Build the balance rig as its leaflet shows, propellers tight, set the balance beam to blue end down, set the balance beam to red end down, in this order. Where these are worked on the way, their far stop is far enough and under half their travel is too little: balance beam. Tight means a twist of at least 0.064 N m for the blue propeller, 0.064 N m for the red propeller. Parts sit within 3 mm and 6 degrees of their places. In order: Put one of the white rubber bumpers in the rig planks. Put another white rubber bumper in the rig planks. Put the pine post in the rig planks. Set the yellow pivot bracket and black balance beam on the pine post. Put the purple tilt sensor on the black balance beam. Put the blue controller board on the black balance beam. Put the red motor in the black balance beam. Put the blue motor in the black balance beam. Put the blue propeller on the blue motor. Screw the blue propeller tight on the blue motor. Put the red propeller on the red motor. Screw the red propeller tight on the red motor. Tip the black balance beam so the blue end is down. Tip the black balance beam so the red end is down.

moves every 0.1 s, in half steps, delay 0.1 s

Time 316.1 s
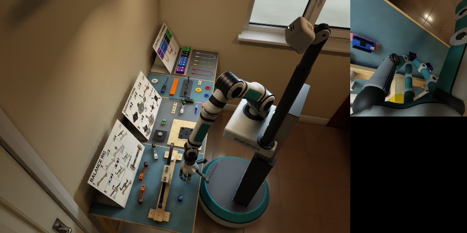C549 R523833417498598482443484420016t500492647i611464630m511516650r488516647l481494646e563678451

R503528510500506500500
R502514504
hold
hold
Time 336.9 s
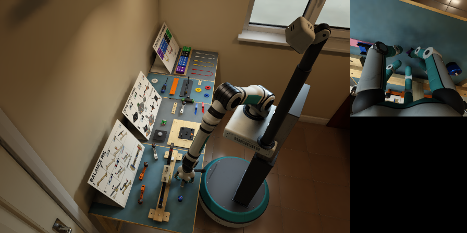C549 R517839419490599507422497438048t500465647i520493646m520528647r484521647l475492647e561686443

R510504497i515497505
R508504498
R505506497i516496505
R505510497
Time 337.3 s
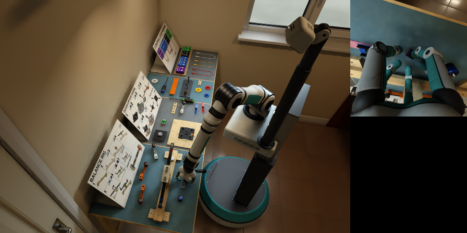C549 R519839418490599507422497438048t500465647i521493646m520528647r484521647l475492647e562686442

R504512500i516496505
R504514503
Ri497501499
R504508503i490503497
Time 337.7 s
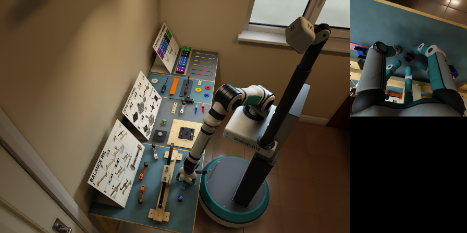C549 R519840417490599507422497438048t500465647i531490649m520528647r484521647l475492647e562687442

hold
hold
Ri497501499
hold
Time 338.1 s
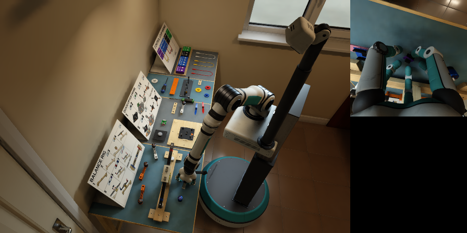C549 R519841417490599507422497438048t500465647i522493646m521528647r484521647l475492647e561688441

Rt500501500m499501500
R503494501m499502500
R503490501
R503484501m500501500
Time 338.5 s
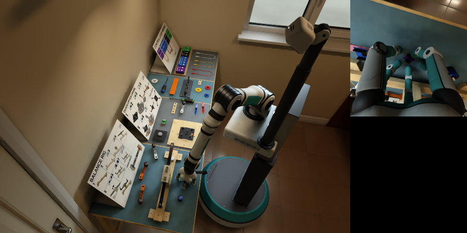C549 R520841417490599507422497438048t500466647i521494645m520528647r484521647l475492647e562687441

R503480501m501499500
R504480500503500505500
R504484500505500509500
R505490497507500510500t500499500
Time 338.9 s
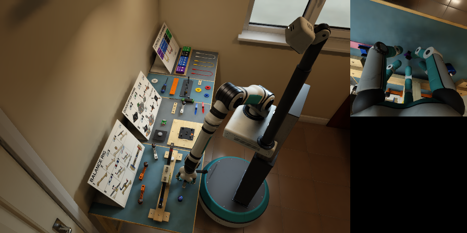C549 R520838417489599508422496438048t500466647i521494645m520528647r484521647l475492647e563685442

R504494498508500512500
R503496501505500511500
R504496503504500507500
hold
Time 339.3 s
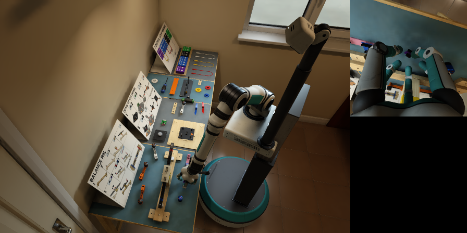C549 R520836417481597513422493438048t500465647i521494645m521528647r484521647l475492647e566684439

hold
hold
Ri493502500
hold
Ri493502500
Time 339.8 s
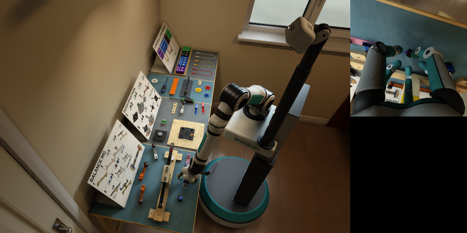C549 R520836417480597514422492438048t500465647i520494645m521528647r484521647l475492647e567684439

Ri493502500
Ri493502499
Ri495501500
Ri498500501
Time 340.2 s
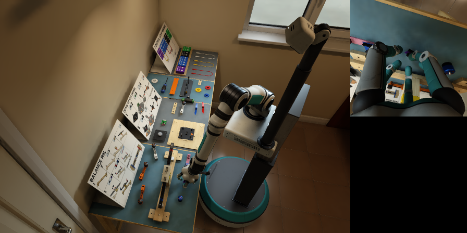C549 R520836417480597514422492438048t500465647i511497646m521528647r484521647l475492647e567684439

Ri500500501
hold
hold
R501506502502500504500
R499512503503500505500
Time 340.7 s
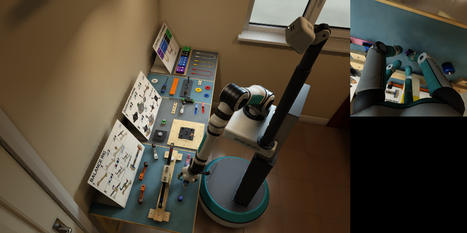C549 R520836417479597514422492438048t500465647i510497647m521528647r484521647l475492647e567684439

R499510503503500505500
hold
R502498499500500500500
hold
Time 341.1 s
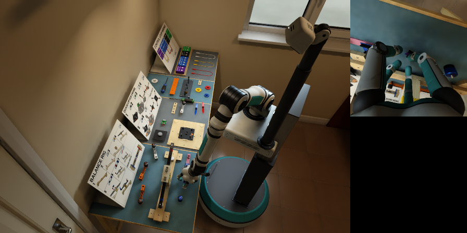C549 R520838417477596515422491438048t500465647i510497647m521528647r484521647l475492647e566685438

R501498502
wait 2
R501500502
R501504502
R502506504
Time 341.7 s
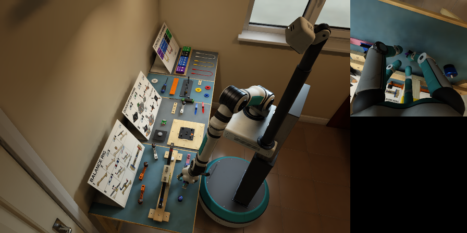C549 R520838417477596515422492438048t500465647i510497647m521528647r484521647l475492647e566686438

R502504504
R502504504
R499506503i501499501
R499504503i502499502
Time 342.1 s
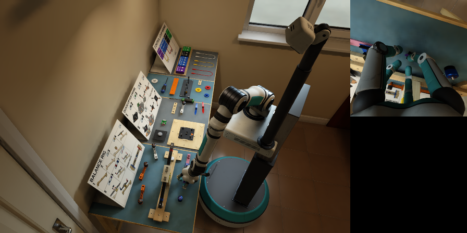C549 R520839417477596515422491438048t500465647i508498646m521528647r484521647l475492647e566686437

R501502502i505498504
R504500500i508497505
R507500496i511496506
R507502496i514496506
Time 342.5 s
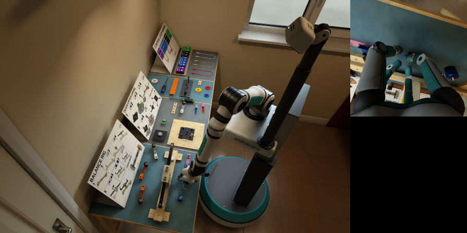C549 R520839417477596515422491438048t500465647i506498646m521528647r484521647l475492647e566687437

R508502498
R508502498i513498505
R508504498i513498505
Ri513498505
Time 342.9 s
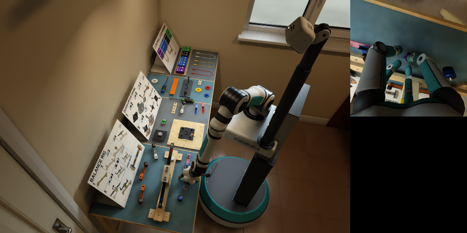C549 R521839416477596515422491438048t500465647i507497646m521528647r484521647l475492647e566686436

Ri514497506
Ri516496507
Ri515495507
Ri515494507
R505502502505500504500
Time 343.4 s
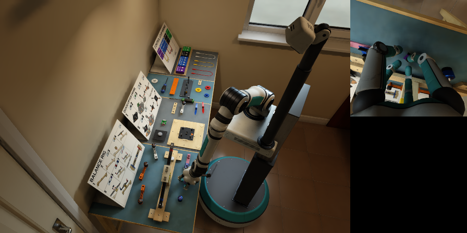C549 R521839416477596515422491437048t500465647i508498645m521528647r484521647l475492647e567686436

R507502501507500510500i515493507
R508504498509500513500i514492506
R508504498510500515500
R508504498510500515500i513492506
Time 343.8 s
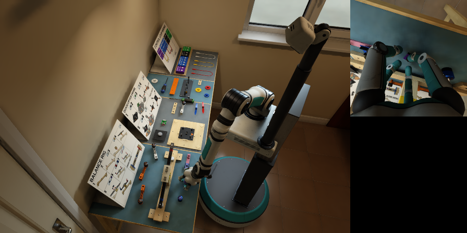C549 R522839416471594520423489437048t500465647i509498646m521528647r484521647l475492647e569687434

R507502501510500515500i511493506
R507504501510500515500i508495505
R505504502510500515500i503498503
R504500500509500513500i495504498
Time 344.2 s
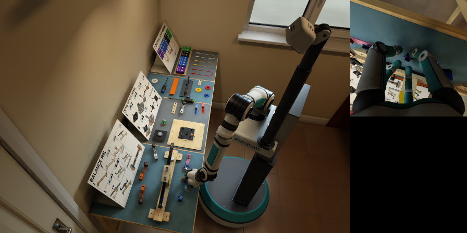C549 R523839415461588526424485436048t500465647i516492650m521528647r484521647l475492647e572690429

R504502500509500513500i491507496
R504500498508500512500i492506496
R502498499505500509500i495504497
hold
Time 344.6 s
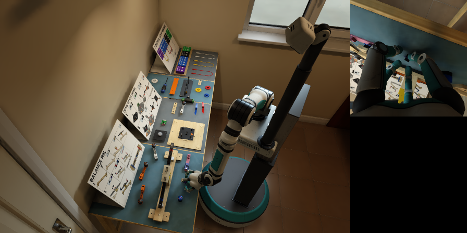C549 R523840415453582532426483435048t500465647i509498647m521528647r484521647l475492647e575693425

hold
hold
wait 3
R502500504
hold
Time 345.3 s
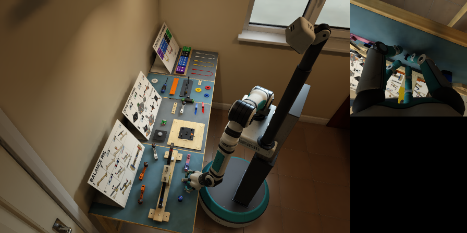C549 R523840415451581532426482435048t500465647i507499646m521528647r484521647l475492647e575693424

hold
hold
R499494503498500496500
R499490503496500493500
R497486504493500490500
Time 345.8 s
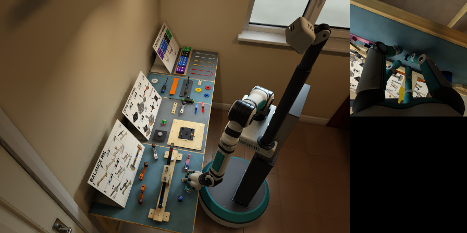C549 R523839415452582532426482435048t500465647i507499646m521528647r484521647l475492647e575693425

R495484503491500487500
R494488505490500485500
R495494507489500483500
R497498508488502481500
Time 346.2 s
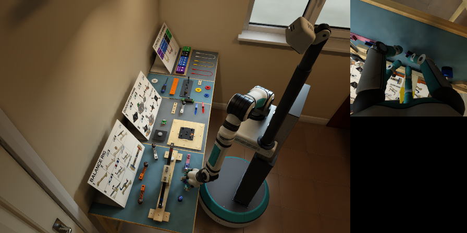C549 R522837415460588527425485436048t500465647i507499646m521528647r484521647l475492647e573688429

R495498507486500482500
R495498507486500482500
R494498505488500481500
R493498504488500481500
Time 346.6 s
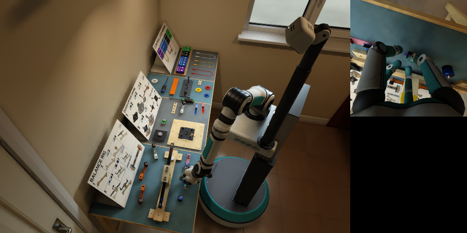C549 R522837417473594518423490437048t500465647i507499646m521528647r484521647l475492647e569685435

R494498505488500481500
R496498506489500483500
R498498505491500487500
R499498503493500490500
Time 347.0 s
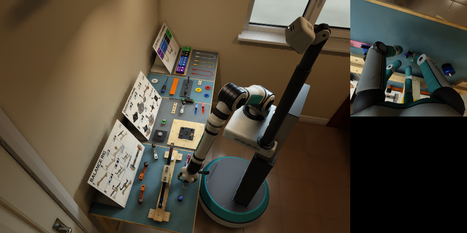C549 R521837417486598510421495438048t500465647i507499646m521528647r484521647l475492647e565684441

R499498503495500494500
hold
R501498502
hold
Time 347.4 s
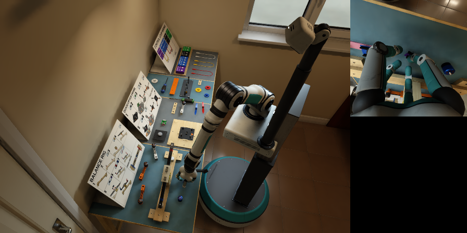C549 R520837417491599506421497438048t500465647i507499646m521528647r484521647l475492647e563684443

hold
Rt500504500i503498500m496495500r505494500l508503500
Ri504497501
Rt500504500
Rr502497500
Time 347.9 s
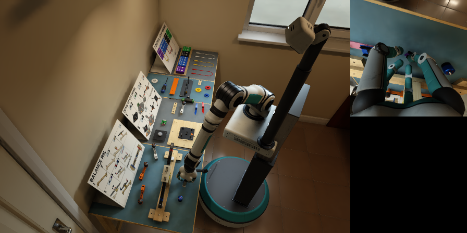C549 R520837417491599506421497438039t500468647i509497646m518524647r488517647l481494647e563684443

Rl501500500
Ri501500500
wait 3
R500504504
R496508506
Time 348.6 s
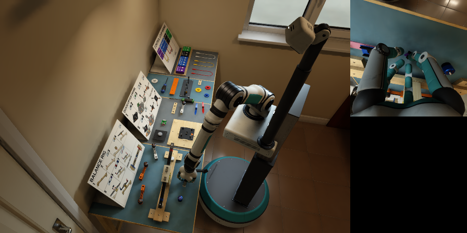C549 R520837417491599506421497438036t500470647i511497646m517523647r489515647l483494647e563684443

hold
hold
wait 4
R502498499
hold
